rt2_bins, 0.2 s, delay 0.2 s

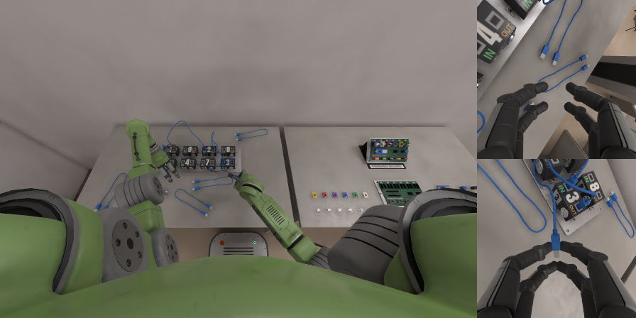R 415 -18 78, 52 12 -84, 77 -49 41, 6, tips 18 -11 145, 18 11 146, -18 5 145, -18 -4 146. L 411 320 136, -38 -32 -87, -69 -53 50, 27, tips 18 21 146, 18 -21 147, -18 -21 147, -18 21 147. Base. Head 0 60. Camera 98 2 851, 49 0 -87, 0 -100 0

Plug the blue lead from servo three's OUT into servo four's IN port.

0 130 155 130 154 117 128 255 128 128 128 128 128 128 128 128 128 128 128 128 130 90 123 117 135 122 200 128 128 128 128 128 128 128 128 128 128 128 128 128 128 128 128 128
